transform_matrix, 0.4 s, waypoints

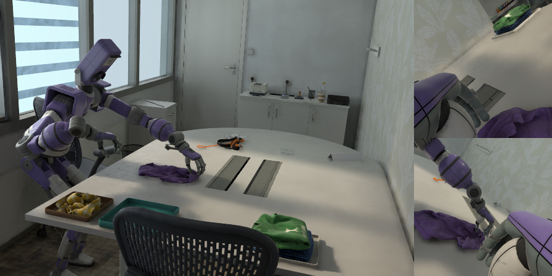R 424 -373 193, 23 26 -94, 62 70 34, 28, tips 15 25 124, 21 68 126, 4 68 125, -12 69 122. L 765 -80 37, 26 -12 -96, -86 41 -28, 32, tips 15 -23 124, 21 -70 125, 4 -70 125, -13 -70 122. Base. Camera 1195 -2109 782, -18 95 -26, 98 20 6
right matrix: -0.749 0.623 0.226 0.424 0.663 0.702 0.259 -0.373 0.003 0.344 -0.939 0.193; gripper: 0.028; thumb: 0.015 0.025 0.124; index: 0.021 0.068 0.126; middle: 0.004 0.068 0.125; ring: -0.012 0.069 0.122
left matrix: -0.432 -0.865 0.256 0.765 -0.902 0.415 -0.122 -0.080 -0.001 -0.283 -0.959 0.037; gripper: 0.032; thumb: 0.015 -0.023 0.124; index: 0.021 -0.070 0.125; middle: 0.004 -0.070 0.125; ring: -0.013 -0.070 0.122
base: 0.000 0.000 0.000

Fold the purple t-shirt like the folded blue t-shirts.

right matrix: -0.749 0.633 0.196 0.421 0.663 0.717 0.217 -0.353 -0.003 0.292 -0.956 0.188
left matrix: -0.463 -0.858 0.221 0.763 -0.886 0.449 -0.115 -0.077 -0.001 -0.249 -0.969 0.068; gripper: 0.021; thumb: 0.015 -0.029 0.123; index: 0.021 -0.067 0.125; middle: 0.004 -0.068 0.125; ring: -0.013 -0.066 0.122
